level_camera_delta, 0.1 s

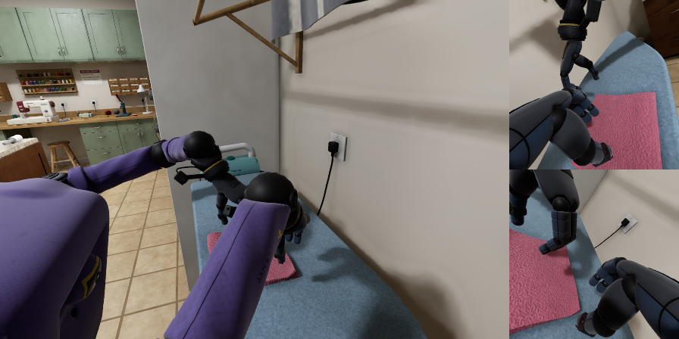R 54 329 407, 3 100 5, 49 -6 87, 47, tips 17 9 105, 26 72 106, 7 72 106. L -58 323 492, 0 100 -1, -89 0 47, 48, tips 17 -9 106, 26 -72 106, 7 -72 106. Camera 1295, -1 36 93, 100 4 0

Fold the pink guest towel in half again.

R491500496501482500501t500500500i500500500m500500500 L480500476500519501501t500500500i500500500m500500500
